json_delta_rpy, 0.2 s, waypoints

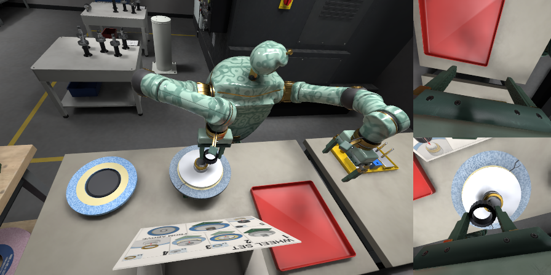R 462 -262 186, -1 -1 -100, -13 -99 1, 57. L 594 166 230, -2 -1 -100, -100 6 2, 110. Base. Camera 848 -419 731, -64 22 -74, 21 97 10

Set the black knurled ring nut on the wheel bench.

{"right": {"position": {"x": 3.4, "y": 51.2, "z": -7.6}, "rotation": {"roll": 0.5, "pitch": 0.0, "yaw": -9.5}, "grip": 0.43}, "left": {"position": {"x": 0.2, "y": 0.3, "z": -0.1}, "rotation": {"roll": -0.1, "pitch": 0.0, "yaw": 0.0}}, "base": {"forward": 0.0, "left": 0.1, "turn_left": 0.0}}
